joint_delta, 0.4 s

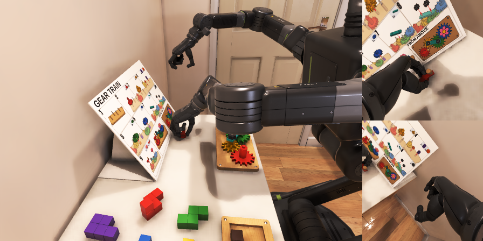R joints 135 66 -120 98 97 -54 12, 558 -340 943, 0 1 -100, 94 33 0, 29, tips 16 17 107, 16 77 108, 6 44 74, -10 40 66, -21 39 60. L joints 99 8 -104 93 50 -75 94, 534 -61 769, 0 0 -100, -100 2 0, 15, tips 16 -33 124, 24 -63 125, 5 -63 125, -10 -40 63, -21 -39 57. Torso joints 180. Base. Camera 460 637 1235, 10 -86 -50, -99 -9 -4

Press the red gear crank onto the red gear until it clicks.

R498500499500499502501500t500500500i500500500m500500500r500500499l500500500 L544520519564539447533486t501483494i499509497m501511496r500500496l500499497 T501 B500500500
